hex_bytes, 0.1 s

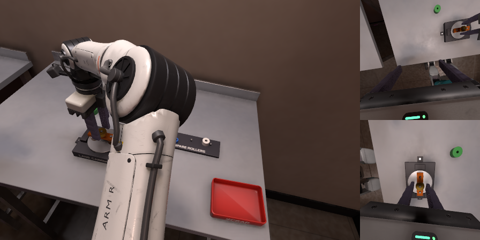R -194 504 419, 0 100 0, 33 0 94, 39. L -472 324 363, 0 100 0, 98 0 -21, 128. Base. Camera 1470, 7 72 69, 99 -10 0

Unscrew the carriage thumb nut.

800800800800800800D75800800800800800800000800800800
